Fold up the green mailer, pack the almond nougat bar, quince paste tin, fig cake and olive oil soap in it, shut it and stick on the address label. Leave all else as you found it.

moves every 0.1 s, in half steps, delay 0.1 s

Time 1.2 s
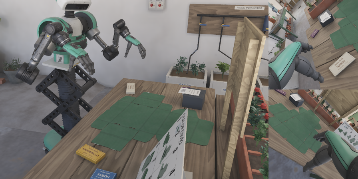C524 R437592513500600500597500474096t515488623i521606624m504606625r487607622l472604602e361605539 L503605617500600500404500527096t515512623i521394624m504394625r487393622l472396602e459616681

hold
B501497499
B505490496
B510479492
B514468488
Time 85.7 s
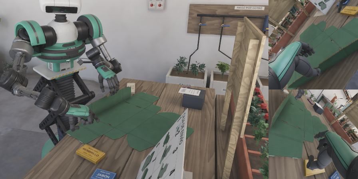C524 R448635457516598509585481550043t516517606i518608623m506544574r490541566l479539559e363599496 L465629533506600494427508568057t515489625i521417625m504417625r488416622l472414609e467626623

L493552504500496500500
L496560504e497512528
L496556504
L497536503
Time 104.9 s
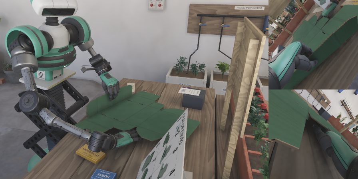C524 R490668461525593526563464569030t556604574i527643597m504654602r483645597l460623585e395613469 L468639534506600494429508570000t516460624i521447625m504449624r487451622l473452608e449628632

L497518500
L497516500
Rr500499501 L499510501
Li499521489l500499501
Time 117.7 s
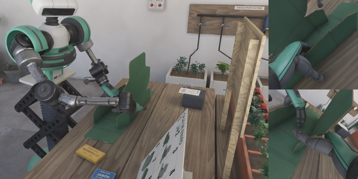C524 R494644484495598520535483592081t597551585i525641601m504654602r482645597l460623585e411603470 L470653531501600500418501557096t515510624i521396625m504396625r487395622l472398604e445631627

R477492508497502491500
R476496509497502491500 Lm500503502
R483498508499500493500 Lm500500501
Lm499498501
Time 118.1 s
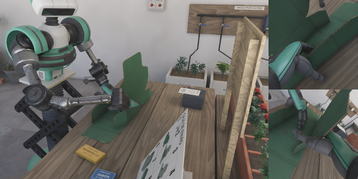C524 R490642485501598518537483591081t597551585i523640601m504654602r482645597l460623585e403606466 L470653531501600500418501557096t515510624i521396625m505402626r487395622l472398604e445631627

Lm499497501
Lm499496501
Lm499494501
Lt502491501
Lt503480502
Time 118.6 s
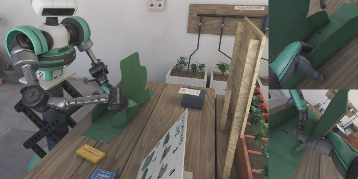C524 R489642486502598518537482591081t597551585i522640601m504654602r482645597l460623585e401607466 L470653531501600499418501557096t515510624i521396625m505401625r487395622l472398604e445631627

Lt504477502
Lt503479500
Lt502487499
hold
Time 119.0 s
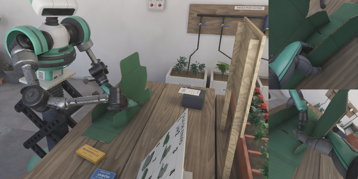C524 R489642486502598518537482591081t597551585i522640601m504654602r482645597l460623585e401606466 L469653531501600499418501557070t519483625i521396625m505401626r487395622l472398604e445631627

Lt501495499
Lt500495499
hold
Lt500497499
hold
Lt499499500
Lt499500500
R499502501 Lt498500501
R493502504
R486500508499500499500
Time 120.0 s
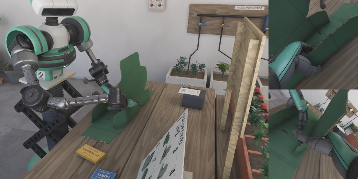C524 R489642486502598518537482591081t597551585i522640601m504654602r482645597l460623585e401607466 L469653531501600499418501557066t519480625i521396625m504401626r487395622l472398604e445631627

R481500510500500497500
R481500510500500497500 Lt499499499
R481502510499498496500
R483502511499498496500
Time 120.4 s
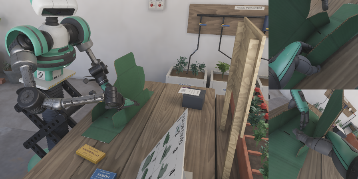C524 R486641487504598518540482590081t597551585i520640601m504654602r482645597l460623585e396608465 L469652531502600499418502557066t518480625i521396625m504401626r487395622l472398604e445631627

R480504511499498496500
R480506511497498494500
R484504510
hold
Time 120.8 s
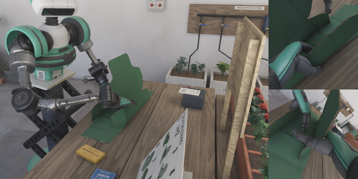C524 R483641489507598516542482589081t597551585i517641600m504654602r482645597l460623585e391609464 L470652530502600499418503557067t518480624i521396625m504401625r487395622l472398604e445631627

hold
hold
R493506507 L501520504
R487506510 L501518504
R483508511 L501516504
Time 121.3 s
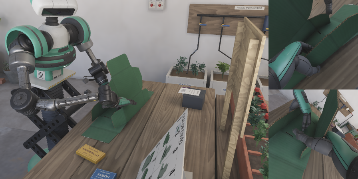C524 R482641489508598516542482589081t597551585i517641600m503654602r482645597l460623585e390609463 L469652531502600498418503557067t518480624i521396625m504401625r487395622l472398604e445631627

R483510511 L500514503
R483510511 L500514503
R483510511 L501514501
hold
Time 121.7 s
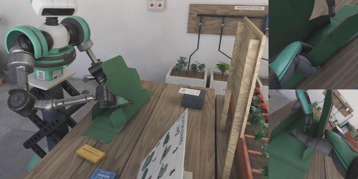C524 R479642491508598517542481589082t597551585i518642599m503654602r482645597l460623585e387610463 L469651531502600499418502557067t518480624i521396625m504400626r487395622l472398604e445631626

Lm500499500
Rt499500500
Rt501496499 L501502501
Rt501497499
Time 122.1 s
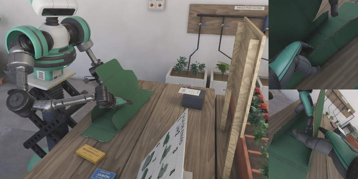C524 R478643492508598516540482590081t597551585i524642599m504654602r482645597l460623585e386610463 L469653531500600501418499557069t518481624i521396625m504398626r487395622l472398604e445631626

R494506500499500499500t499502500 L501504501
R490510501499500496500 L501506501m500500501
R487512501497500494500 L501508501
R486510500496500493500 L501508501
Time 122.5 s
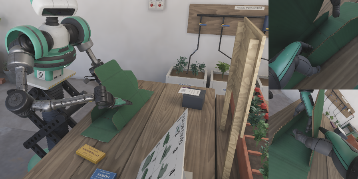C524 R477644492509598516540482590082t597551585i525642599m504654602r482645597l460623585e384611463 L469653531499600501418499557069t518481624i521396625m504398626r487395622l472398604e445631626

R487510498496502493500 L501510501
R487510498
L501512501
R496504499499498499500
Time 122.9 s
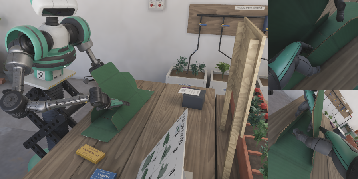C524 R475645492514598514541482589081t596552585i525644597m504654602r482645597l460623585e379611462 L469653531500600500418500557069t518481624i521396625m504398626r487395622l472398604e445631626

R499504499
L501510501
hold
R503500497
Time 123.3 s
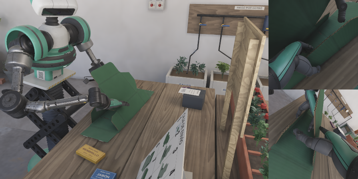C524 R474646492514598513541482589081t596552585i524644597m504654602r482645597l460623585e378611462 L469653531500600500418500557069t518481624i521396625m504398626r487395622l472398604e444631626

R520488489503496506500
R539476479505494514500
R554476470505494517500
R557486467505494517500
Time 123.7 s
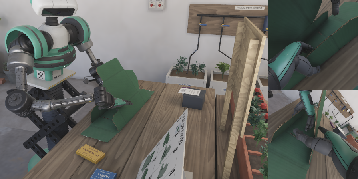C524 R479642489508598516540482590081t596552585i527643598m504654602r482645597l460623585e385610463 L469653531500600500418500557069t518481624i521396625m504398626r487395622l472398604e444631626

R553496463507496516500
R545500457505500514500
R521502449501506507500
R495502443496514499500
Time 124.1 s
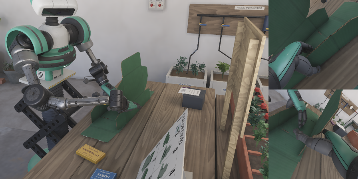C524 R489641481497598521541482590080t596553585i528642599m504654602r482645597l460623585e402605466 L469653531500600500418500557069t518481624i521396625m504398626r487395622l472398604e444631626

R474504442493518496500
R468504447490518496500
R478504468493512498500
hold
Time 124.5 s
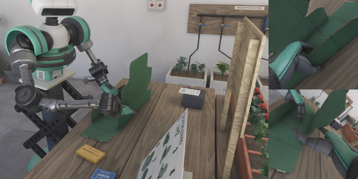C524 R484642470502599516551485585080t596552585i528642599m504654602r482645597l460623585e396605462 L469653531500600500418500557069t518481624i521396625m504398626r487395622l472398604e444631626

R501500499500502500500
hold
hold
hold
hold
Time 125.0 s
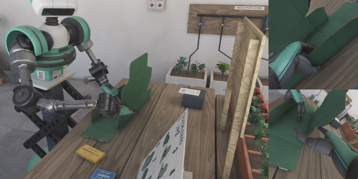C524 R483642469502599516552486584080t596553585i528642599m504654602r482645597l460623585e394605462 L469653531500600500418500557069t518481624i521396625m504398626r487395622l472398604e444631626

R503502500
R504502499
hold
R501502499
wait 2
Rt499498502i500498502
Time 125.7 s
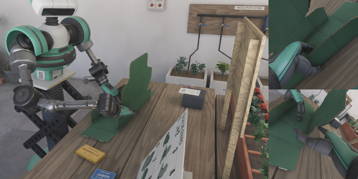C524 R484642469502599516552485584080t596553585i528642599m504654602r482645597l460623585e394605462 L469653531500600500418500557069t518481624i521396625m504398626r487395622l472398604e444631626

Rt492482516i498491509m500496504r500498502
Rt471460532i495480517m500481515r502489511l502497504
Rt441448534i494471520m500465520r504479517l506491510
Rt434455520i496479513m500465516r504474517l508488512
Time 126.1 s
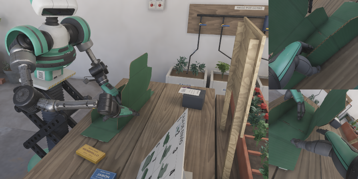C524 R484642469502599516552486584096t578523611i524627613m504641613r483638605l461621588e394605462 L469653531500600500418500557069t518481624i521396625m504398626r487395622l472398604e444631626

Rt453474505i498484508m500477508r503475513l509487511
Rm500486503r502483507
Rt490496499l503495504
Rt494499500l502497502
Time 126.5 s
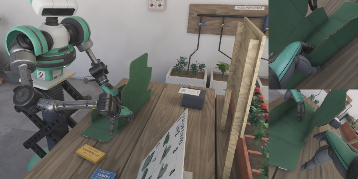C524 R484642469502599516552486584096t521489623i521607624m504610625r487610621l470607600e394605462 L469653531500600500418500557069t518481624i521396625m504398626r487395622l472398604e444631626

R496502501500506503500l501498501
R486504505500518506500
R477506508500526508500e451504486
R473508509500528508500
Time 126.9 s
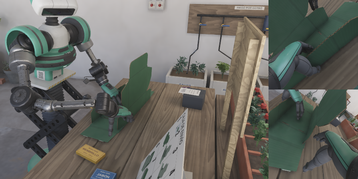C524 R482643470501599515559487580096t515488623i521606624m504606626r488607621l473602604e392606461 L469653531500600500418500557069t518481624i521396625m504398626r487395622l472398604e444631626

R473508512501528510500
R474508514503528511500
R473510518503526511500
R471512522504526510500
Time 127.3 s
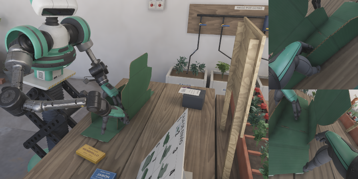C524 R476644472497599516573491568096t515488623i521606624m504606626r488607621l473602604e381606459 L469653531500600500418500557069t518481624i521396625m504398626r487395622l472398604e444631626

R471510525504524510500
R474506528505522511500
R477502531504522510500
R477502534504522510500
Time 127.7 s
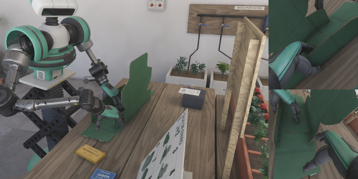C524 R470646478492598520585496552096t515488623i521606624m504606626r488607621l473602604e372605458 L469653531500600500418500557069t518481624i521396625m504398626r487395622l472398604e444631626

R480502534506520509500
R485502537507516507500
R491502537508514506500
R494502539507512504500
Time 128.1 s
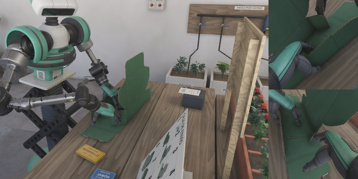C524 R466646485491597524591499540096t515488623i520606624m504606626r488607621l473602604e366604457 L469653531500600500418500557069t518481624i521396625m504398626r487395622l472398604e445631626

R498500541506510503500
R503500541504506501500
R512500541501506501500
R516500540500506500500i502500500
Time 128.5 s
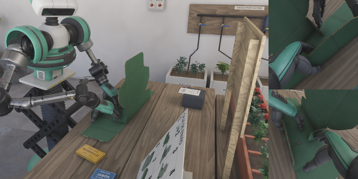C524 R465646493490595529594499533096t515488623i520605624m504606626r488607621l473602604e365605458 L469653531500600500418500557069t518481624i521396625m504398626r487395622l472398604e445631626

R519500540500506500500
R522500537500504500500
R521500527i501502499
Ri499501500m501502499
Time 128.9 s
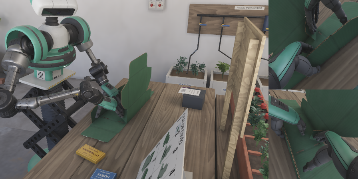C524 R469646501491595529596500529096t515488623i522605624m503605626r488607621l473602604e369609460 L469653531500600500418500557069t518481624i521396625m504398626r487395622l472398604e445631626

hold
R501502499500500500500
Rm501502499
R496500493500502500500t500505501i500490501m500495500r500494500l500494503
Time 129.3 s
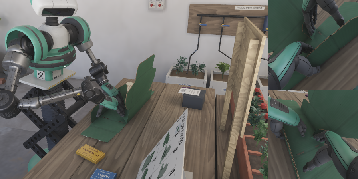C524 R470646503492595529596499529096t515488623i521606624m504605625r488607621l473602604e370610461 L469653531500600500418500557069t518481624i521396625m504398626r487395622l472398604e444631626

R485500479500504500500t500511501i500485501m500489500r500489500l500490505
R475502468500506500500t500513501i500486500m500487500r500488500l500489504
R472502466499506501500t500513500i500488500m500488500r500488500l500490502
R469502471500508503500t500512500i500494500m500488500r500488500l500496501
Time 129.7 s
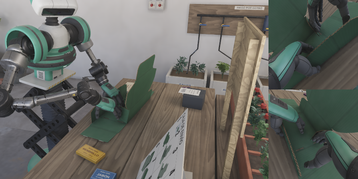C524 R467646499493595530596499526080t515498624i521591625m504595625r488597622l473591608e366607459 L469653531500600500418500557069t518481624i521396625m504398626r487395622l472398604e444631626

R464502480500510506500t500505500i500495500m500495500r500495500l500498500
R461502485498512507500t500505500m500496500r500495500l500499500e461456482
R459500487498512507500t500506500i500495500m500499500r500497500
R463500491500516508500t500501500i500499500m500498500r500498500
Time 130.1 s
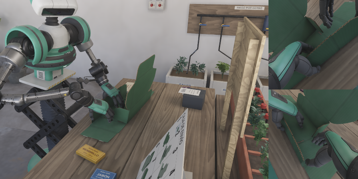C524 R458646494492595529598503518060t515509624i521583625m504585625r488585622l473586609e358600456 L469653531500600500418500557069t518481624i521396625m504398626r487395622l472398604e444631626

R469500497500522511500t500504500i500497500m500498500r500499500
R477498508500524511500t500499500i500501500m500499500
R487500524498522507500
R499500534500518503500
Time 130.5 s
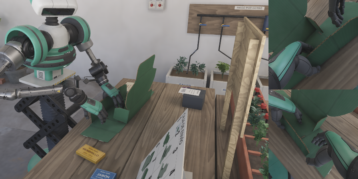C524 R452646494490595530599509505054t515512624i521581625m504583625r488584622l473586609e352592454 L469653531500600500418500557069t518481624i521396625m504398626r487395622l472398604e444631627

R513502537501514501500
R518502527500508500500
R512500513
hold
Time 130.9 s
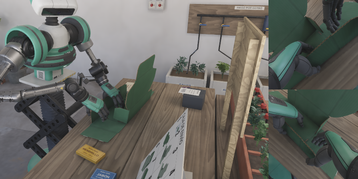C524 R454646501493595531599510494056t515511624i521582625m504583625r488584622l473586609e354598456 L469653531500600500418500557069t518481624i521396625m504398626r487395622l472398604e444631627

hold
hold
R513502493501502499500
R526504486500506497500
R531502484499508496500
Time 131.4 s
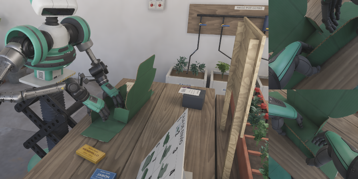C524 R455646501493595531599509494056t515511624i521582625m504583625r488584622l473586609e355599456 L469653531500600500418500557069t518481624i521396625m504398626r487395622l472398604e444631627

R531500486499510496500
R534500489500512497500
R534502492501516499500
R535500494503518500500
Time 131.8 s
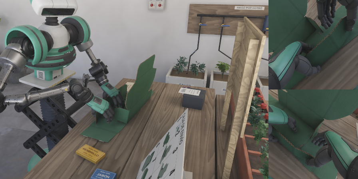C524 R463646498498595531599507486059t515509624i521582625m504583625r488584622l473586609e358604458 L469653531500600500418500557069t518481624i521396625m504398626r487395622l472398604e444631627

R535500496503518500500t500503500
R537500503503522500500t501504500
R535500508503526500500t501505500 Lt500499499
R531500515504528501500
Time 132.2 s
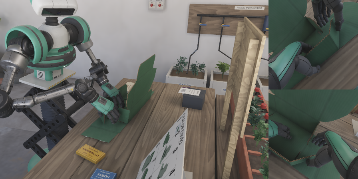C524 R469646498502594533596507474060t514508624i521582625m504583625r488584622l473586609e364610461 L469653531500600500418500557068t518480624i521396625m504397626r487395622l472398604e444631626

R527502519504526501500t502505500
R524502524504524501500
R521502527504522501500t502504500 Lt500499499
R516502531504518501500i500501500
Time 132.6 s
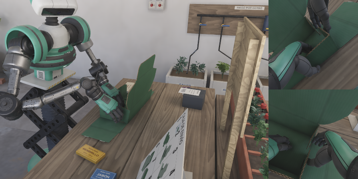C524 R474646501508593535590509457057t514511624i521582625m504583625r488584622l473586609e370616467 L469653531501600500418500557069t518480623i521396625m504397626r487395622l472398604e444631627

R511502534506512503500t503502500
R504502535506508503500
R501502533503504503500t502499500
R500502523
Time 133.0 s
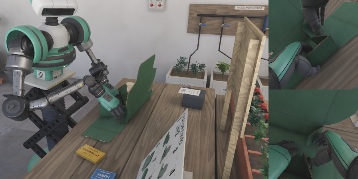C524 R477647509510592538584513447054t515514624i521583625m504583625r488584622l473586609e374621471 L469653531501600500418500557069t518480623i521396625m504397626r487395622l472398604e444631627

Rt502497501i501501501
hold
Rt502497500
Rt501497500
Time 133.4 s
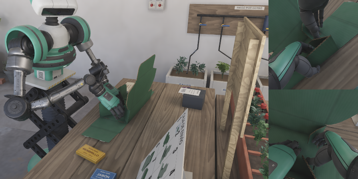C524 R477647511510592538584513447055t516513625i521584626m504583625r488584622l473586609e375622473 L469653531501600500418500557069t518480623i521396625m504397626r487395622l472398604e444631627

Rt501497500i501500500
R504502507t501497500
R505500511t500497500
R504500510i500500499
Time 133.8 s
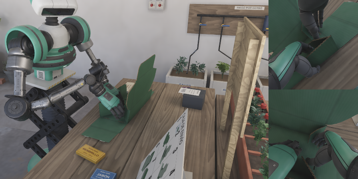C524 R477647511509592538584513448057t516511625i521583626m504583625r488584622l473586609e375622473 L469653531501600500418500557069t518480623i521396625m504397626r487395622l472398604e444631627

R500500503500498500500t502496500
R489500480496488499500
R480496456490478496500
R474494444489474494500
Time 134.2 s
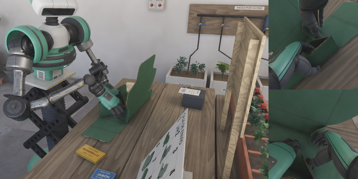C524 R476647509508593536587511452057t516511625i521582625m504583625r488584622l473586609e375621472 L469653531501600500418501557069t518480623i521396625m504397626r487395622l472398604e444631627

R477492447487472496500 L500508500
R478492449487472496500t499500500 L501500501
R482490453487474496500t499502500 L501492501
R488494470492484497500 L501490501
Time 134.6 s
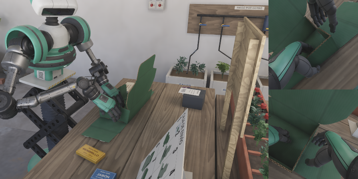C524 R471645498505596529595504470059t516509625i521583625m504583625r488584622l473586609e366612463 L469653531500600501418499557069t518480623i521396625m504396627r487395622l472398604e444631626

R495496489 Lt500499499
hold
hold
hold
